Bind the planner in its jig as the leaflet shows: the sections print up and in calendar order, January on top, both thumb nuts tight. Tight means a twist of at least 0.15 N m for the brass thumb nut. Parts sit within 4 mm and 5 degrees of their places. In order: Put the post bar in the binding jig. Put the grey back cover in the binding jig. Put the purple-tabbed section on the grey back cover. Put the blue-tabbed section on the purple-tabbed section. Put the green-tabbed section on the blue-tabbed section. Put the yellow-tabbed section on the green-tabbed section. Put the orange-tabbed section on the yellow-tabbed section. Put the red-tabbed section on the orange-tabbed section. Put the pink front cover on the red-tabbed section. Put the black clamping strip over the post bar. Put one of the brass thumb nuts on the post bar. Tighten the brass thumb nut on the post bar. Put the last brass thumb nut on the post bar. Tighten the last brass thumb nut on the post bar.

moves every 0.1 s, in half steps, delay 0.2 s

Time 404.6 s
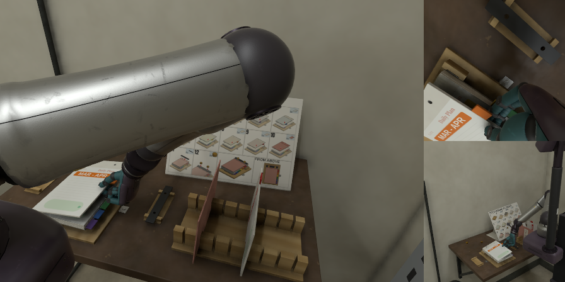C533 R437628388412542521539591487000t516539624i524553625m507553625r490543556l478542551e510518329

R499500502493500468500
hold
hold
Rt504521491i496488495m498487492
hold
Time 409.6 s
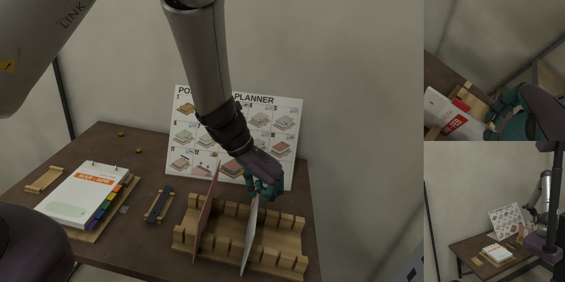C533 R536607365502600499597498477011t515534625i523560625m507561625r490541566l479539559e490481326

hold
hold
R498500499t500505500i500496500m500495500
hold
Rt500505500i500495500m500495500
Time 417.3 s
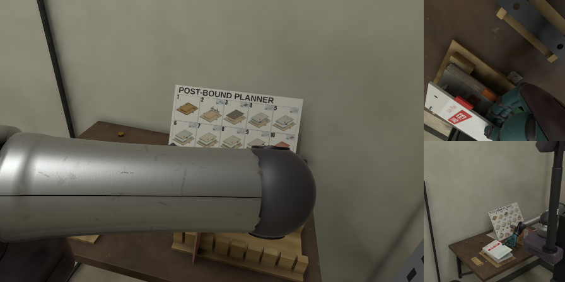C533 R438626388404515523514599494000t515540624i524553625m507553625r490542556l478541551e519544309

R495504498489504456500
R496502498491502456500e440366602
R501502503491496456500
R499502502489496456500
R495498502490500458500
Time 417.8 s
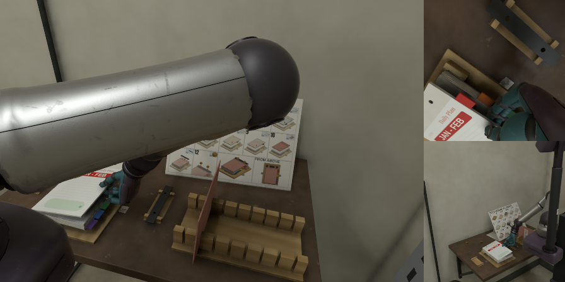C533 R438628388411541521540591488000t515541624i524554625m507554626r490542556l478541551e511520327

R494498499494502469500
Rt503522491i497488495m498487493r500501500l500501499
hold
R499500497
hold
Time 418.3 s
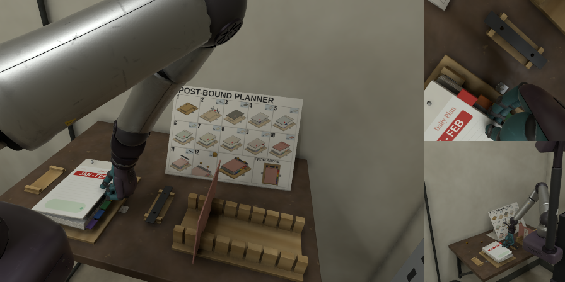C533 R438628388421558519556581485000t515542624i524556626m507555626r490542556l478542551e499506340

hold
R502498495t503516494i498489496m499489494
R507496490t501505498i499496499m500496498
R519494482t500499500i500501500m500501500
R530494472t500497500i500503500m500503500
R543492464t499496500i500505500m500505500
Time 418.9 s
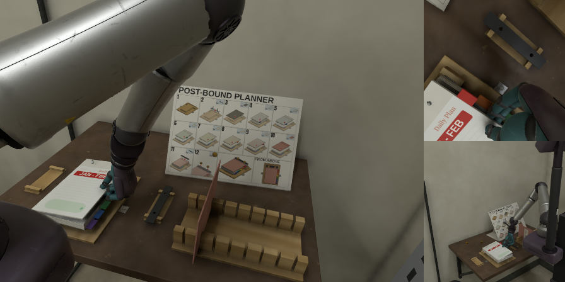C533 R438628388421558519556581485000t515541624i524557626m507556627r490543556l478542550e499505339

R549486461499500497500
R558456465496500485500t500497500i500502500m499503499r500500501l500500501
R565422473494500471500t500497500i500500499m499501499r500499502l500498504
R566396480490500458500i500499499m499499499r500498506l501498506e426364469
R565384488488500453500r500499504l501499503
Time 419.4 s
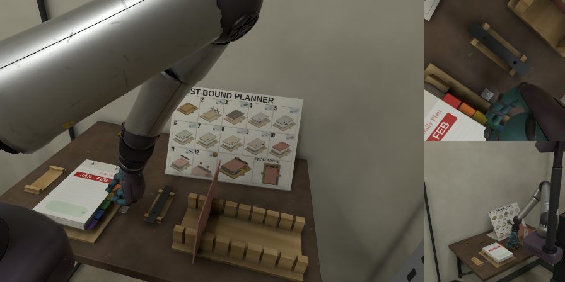C533 R447625382423561518559579484010t515536624i524561626m507562626r490543557l478542551e501498330

R566380495488498453500l501498503
R571380499490498454500t500499500r500500502l501499503
R577390500490498454500
R585404497490498454500r500500502
R596424491489500451500r500500502l500500502
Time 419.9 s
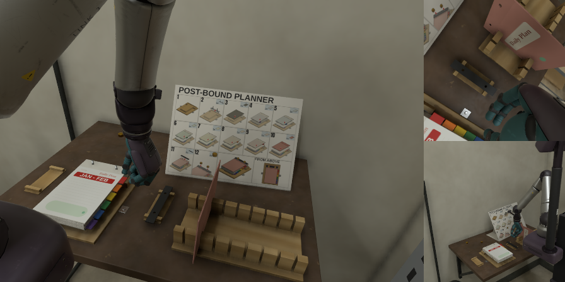C533 R462603380445583513580556479011t515534624i524560625m506560625r490541562l479539557e484474323

R611444482489500451500r500500502
R623464477489500451500r500500502
R631480472489498451500
R635492469489498451500r500499501
R631502467491500452500
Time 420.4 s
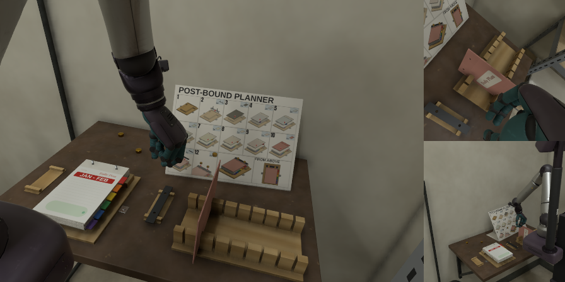C533 R486591376477597505594524477012t515533624i524560625m506560625r490541565l479539560e475467320

R609524473492500459500
R582544478494500469500
R550544486
hold
hold
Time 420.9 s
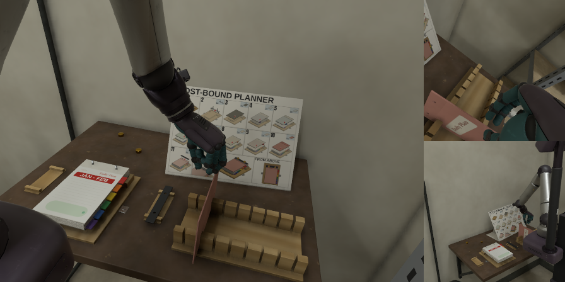C533 R506595372501600500597499476012t515533624i524560625m506560625r490540566l479539560e477471326

hold
hold
hold
hold
hold
R498532499
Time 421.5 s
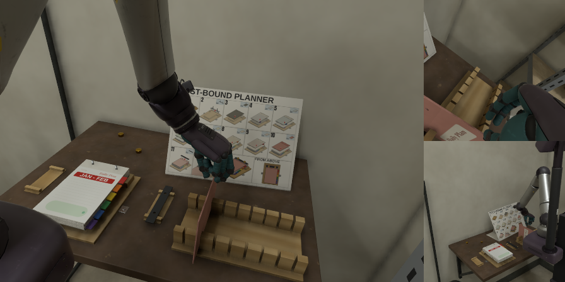C533 R508597371503600499597497477012t515533624i524560625m506560625r490540566l479539560e478472328

R497558501500498500500
R497568501
R498554499
R497534497
R497518497500500500500
hold
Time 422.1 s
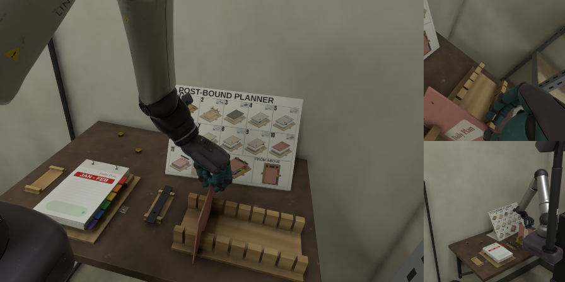C533 R508607371503600499597497477012t515533624i524560625m506560625r490540566l479539560e481479334

R499504497
hold
Rt500504500i500496500m500495500
hold
Ri500496500m500495499
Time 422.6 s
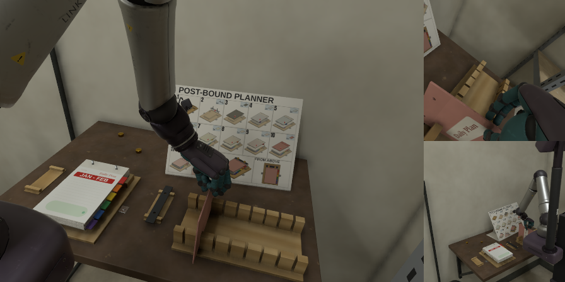C533 R508609371503600499597497477012t515533624i524560625m506560625r490540566l479539560e482480335

Rt500504500i500495500m500494499
Rm500495500
Rt500503500i500495500
Rt501504499i500499499m500499499
Rt502513495i499495497m499495496r500500498l500501498
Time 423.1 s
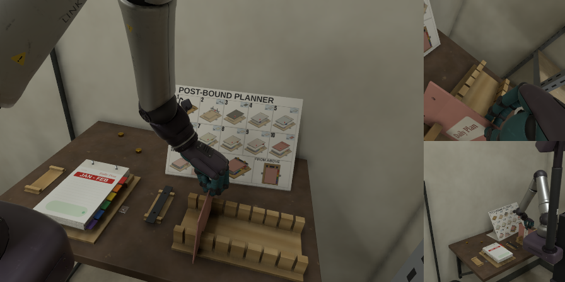C533 R508609371503600499597497477001t515538625i524554625m506553626r490540566l479539560e482480334

Rt503522491i498492496m499491494r500500497l501500497
Rt503523490i497490496m499490494
Rm499489494r500500497l501501497
Ri497489496r500500497l501500497
hold
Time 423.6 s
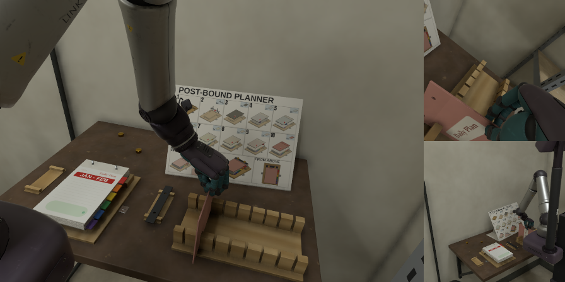C533 R508609371503600499597497477000t515540624i523553625m506553625r490540563l479539557e482480335

Rt503521491r500500497l500500498
hold
Rr500501497l500500498
hold
R501494498l500501498
R501466498
R501432498r500501499
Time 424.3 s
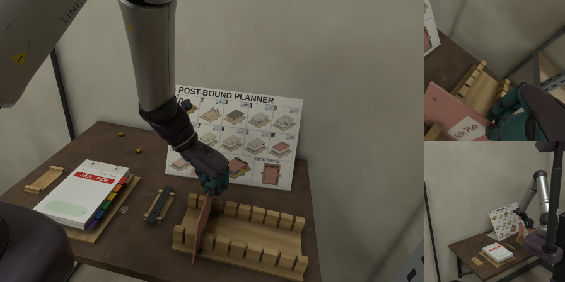C533 R508609371503600499597497477000t514540624i523553625m504553625r490541558l479539552e482480334

R501394498
R496372498501500503500
R479386502503500512500r499501499l500501499
R459414508505500527500
R439452514507500538500
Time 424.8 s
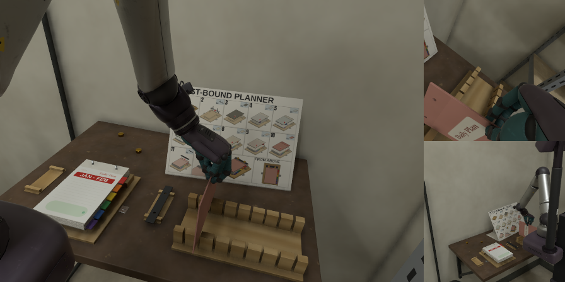C533 R508593371502600499597498477000t514540624i523553625m504552625r490542557l478541551e475468323

R426478519510500546500
R417494519510500551500
R412502519511500553500t502521491r500501500
R410504519511502553500
R410508519511502553500
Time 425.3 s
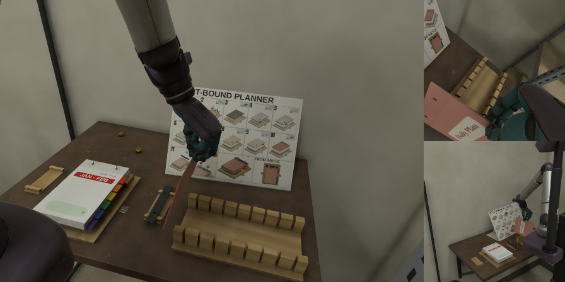C533 R495585375477597505594524477000t514540624i523553625m504552625r490542556l478542551e474464314

R410510519511502553500
R410516519511500553500
R412520519513500554500
R415526518513500554500
R417530517511502553500e597578485
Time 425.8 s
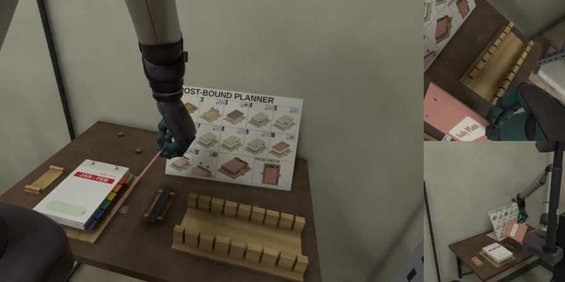C533 R476587379445583512580556480000t514540624i523553625m504552625r490543556l478542551e483469311

R420536516511502553500e614604481
R423540515511502553500e619626479
R425546514511502553500e611636482
R425550514512502551500e601650485
R424556514512502551500e591664489
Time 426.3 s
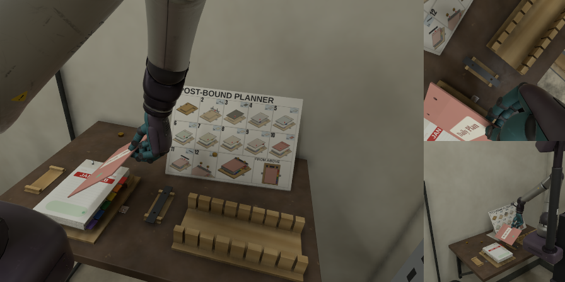C533 R458593384418554518552584485000t514540624i523553625m504552624r490543556l478542551e503488308

R425560514512502551500e577670491
R428564513512502551500e560672494
R437570513512502547500t501521491i498489495e542662499
R446576508509500539500
R462584507506500525500
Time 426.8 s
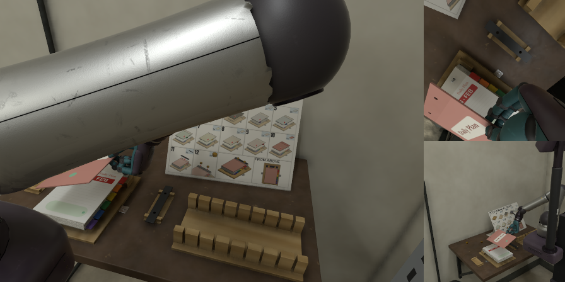C533 R445603387406525522524597491000t514540624i523553625m504552624r490543556l478542551e518519307

R473584501
R485564500
hold
hold
hold
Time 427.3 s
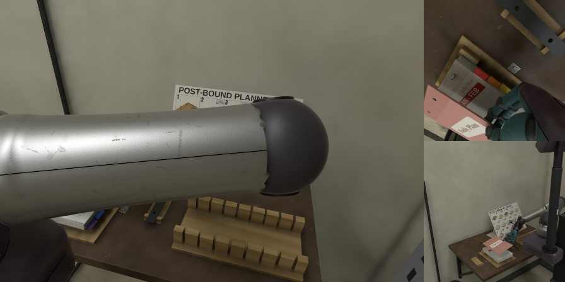C533 R438617388403510522509599494000t514540624i523552625m504552624r490543556l478542551e520537309

hold
hold
R499516497499504502500
R499530497497506503500
R499530497
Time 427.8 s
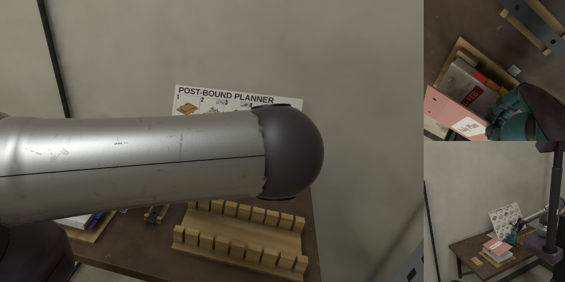C533 R438618388403511522510599494000t514540624i523552625m504552624r490543556l478542551e519538309

R498518499499504502500
R498506499
hold
hold
R499502497
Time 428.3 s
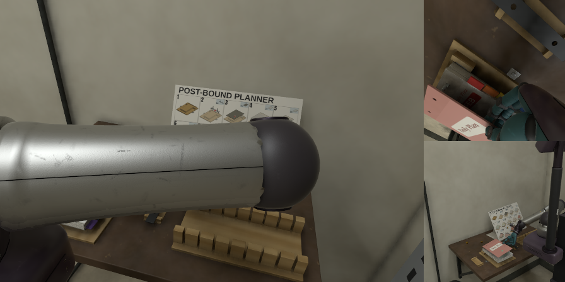C533 R438622388404510525508599493000t514540624i523552625m504552624r490543556l478542551e519541309

R501506498
R502508496
R501508498
R501508498
R501506498
R499506497
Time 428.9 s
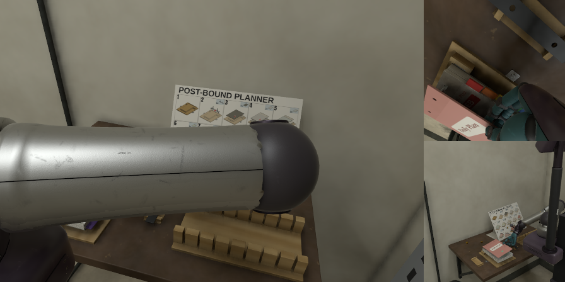C533 R439624388404510525508599493000t514540624i523552625m504552624r490543556l478542551e519543309

R498506495
R497506497
R496506498499500497500
R493504497498502486500
R491502496495504473500e486414555
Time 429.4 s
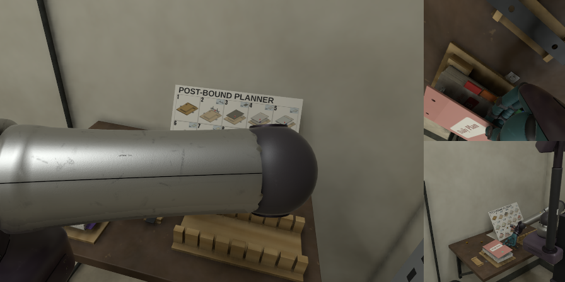C533 R439625388404510525508599493000t514540624i523552625m504553625r490543556l478542551e519544309

R495500498492500464500
R501500503490494458500
R497502501489498457500
R493502497489504456500
R495500498489502456500
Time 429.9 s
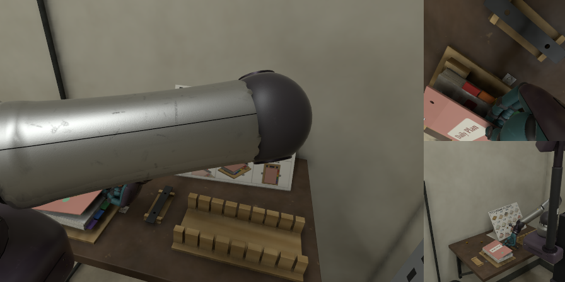C533 R438626388407529524527596489000t514539624i523551625m504552624r490543556l478542551e515525322

R499500502489496456500
R496500500489498456500
R490498498490504458500
R492496499494502469500i497488495m501488493
R501498503498496481500
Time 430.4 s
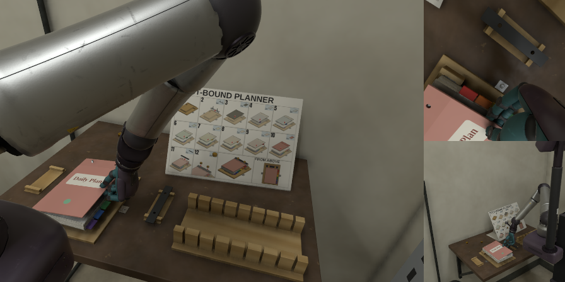C533 R438628388419556520553583482000t513540624i524552625m504553625r490543556l478542551e496503342

R503498503
R502500501500500496500
R497500497i496486493m499488493
hold
hold
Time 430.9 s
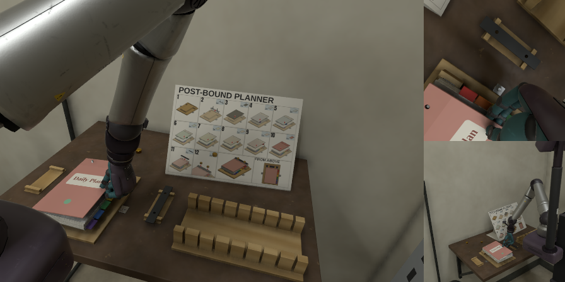C533 R438628388426564519561577481000t514541623i524554626m506554626r490543556l478542551e489498346

Ri498487494m500487492
hold
hold
R504498495t501510496i500493497m501493496
R509498491t501500500i500499500m501500500
R520498480t500498500i500502500m500502500
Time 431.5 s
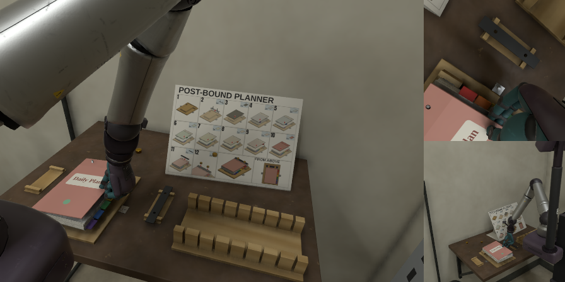C533 R438628388426564520561577480000t513541623i522554625m505554626r490543556l478542551e489498346

R530496472t500496500i500504500m499504500
R541492464i499503500e523490464
R547486464499500497500t499501500i499500500m499500500e521482459
R548470467496498485500t500496501i500503500m500504500r500499502l500499501e483452475
R547452475494498471500t501494501i501505500m501506500r500498506l501498505
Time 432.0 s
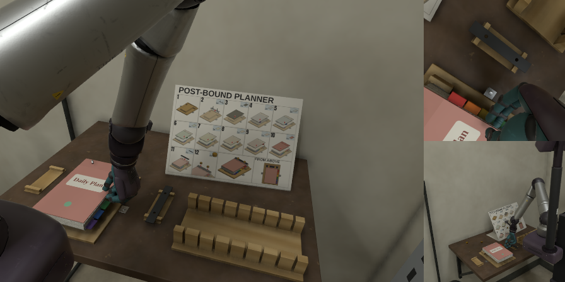C533 R444627383426565520562576480006t513537623i521558626m504558626r490543556l478542551e492496341

R543436482490496458500t502493501i502506500r500499505l500498504
R537432491489496451500t502494500i502505500m502504499r500499503l501499506
R536440499488496449500t501496500i501504500m501503499r500500502
R537454506488498449500t501495500i501504500m501504500r500500502l501500504
R545472518488498449500m500503500r500500502l500500502
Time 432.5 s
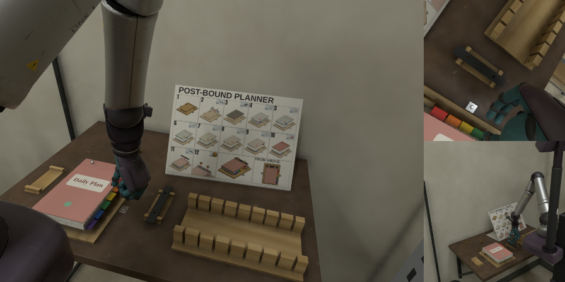C533 R454616380447584513581554477021t515529624i523565625m506565625r490541562l479539557e477480340

R553490528489498447500t500496500i500504500m500504500r500500502
R560508536489496447500t500497500i500503500r500500502l500500501
R564522542489496447500t500496500i500504500m500504500
R561534541488496449500
R553544537490496449500i500502500r500499501
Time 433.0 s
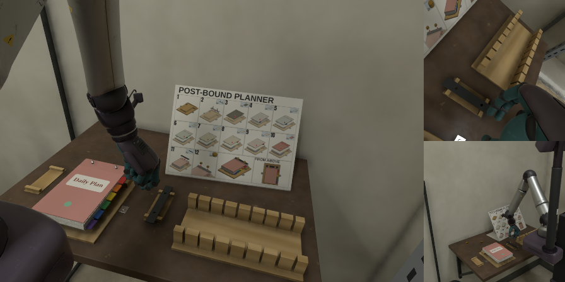C533 R466617385479598505595522476032t515523624i524570625m506571625r490541565l478539559e462479349

R542560528493498462500e446578576
R531570519496498474500t500499500r500499501e461578566
R520558509498500486500
hold
hold
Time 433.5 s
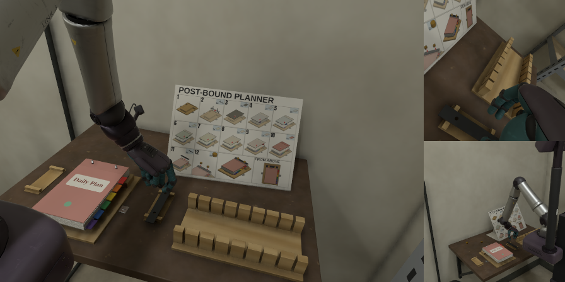C533 R473627390499600500597501477035t515522624i524572625m506572625r490540566l478539560e453493363

R501504498
hold
hold
hold
hold
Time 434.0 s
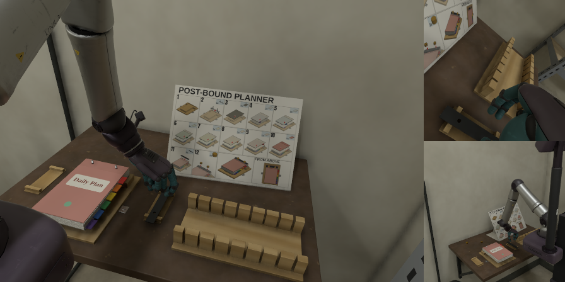C533 R474629390500600500597499477035t515522624i524572625m506572625r490540566l478539560e453495364

R501500498
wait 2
R503536499
R503568497502498501500
R503576497
R501560498
R501534498
R499520497
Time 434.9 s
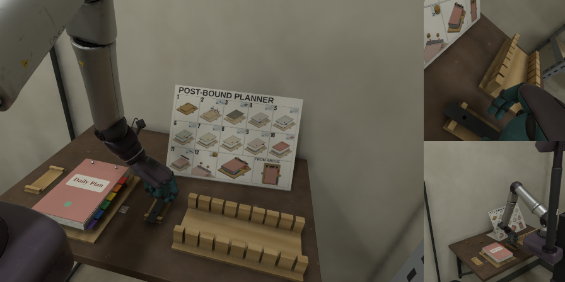C533 R474638390500600500597500477035t515522624i524572625m506572625r490540566l478539560e452503368

hold
R501504498
hold
Rt500505500i500495500m500495500
hold
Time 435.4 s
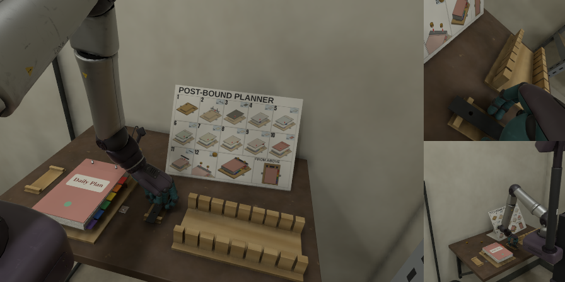C533 R474641390500600500597500478035t515522624i524572625m506572625r490540566l478539560e452505370

Rt500505500i500495500m500495500
Rt500504500i500495500m500495500
Rt500504500i500495500m500495500
Rt500504500i500495500m500495500
Rt500501500i500499500m500499500
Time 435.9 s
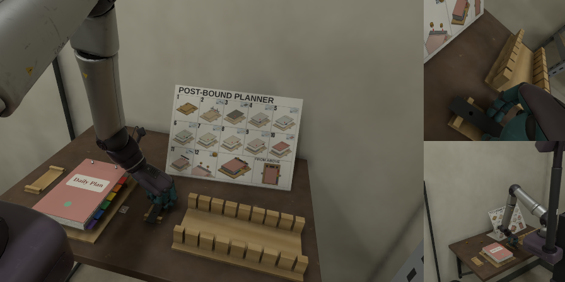C533 R474641390500600500597500478023t515527624i524565626m506565625r490540566l478539560e452505370

Rt501511497i499495498m500496498r500500499l501500499
Rt502520493i498491497m500492496r500500497l501500497
Rt503526491i498488496m499489495
Rt502524491r500500497
Rt502524492i498486496m499488495r500500497l501500498
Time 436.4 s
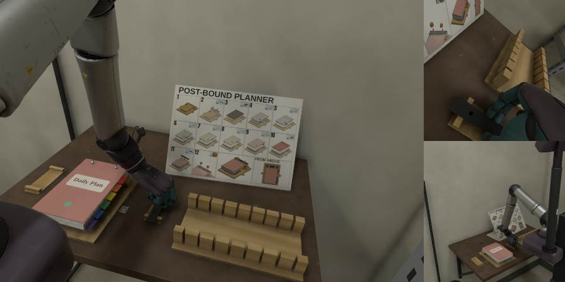C533 R474641390500600500597500478019t515530624i523564625m506563625r490540564l479539557e452505370

Rl501500498
R501496498r500500497l500500498
R501478498500492500500t502525491r500500497l500500498
R501454498500484500500
R501432498500470500500i499487495r500501497l500501498
R502420496498460499500
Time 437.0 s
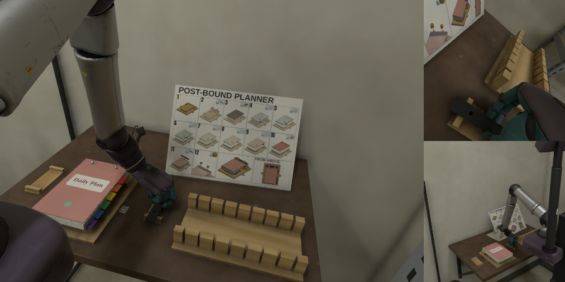C533 R474639391500600500598500480018t515530624i523563626m506563625r490540559l479540554e452503369

R499418497498452499500
R496420498498450499500r500501499l500501499
R489432504498448499500
R478444510498448499500
R460460519498448499500r499501499l500501499
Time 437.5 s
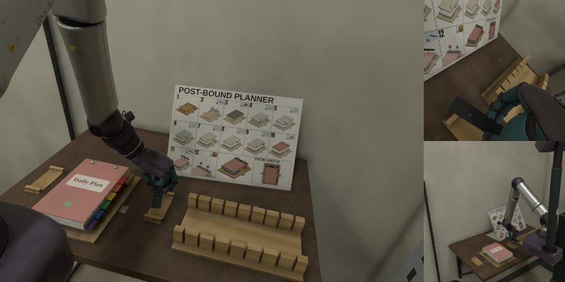C533 R474624391501600499599499510018t515530624i524563625m506563625r490541557l478541552e450488360

R446474528500448500500
R434486534500448500500
R429496536500448500500
R425500539500448500500
R425502539500448500500
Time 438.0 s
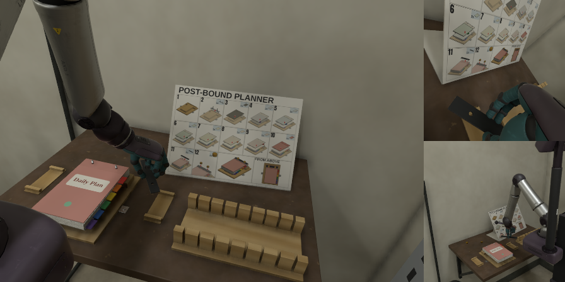C533 R464619396501600499590499544018t515530624i524563625m506563625r490542556l478542551e445483357

R425502539500448500500
R425502539500448500500
R425502539500448500500
R425502539498448499500
R424502538498448499500
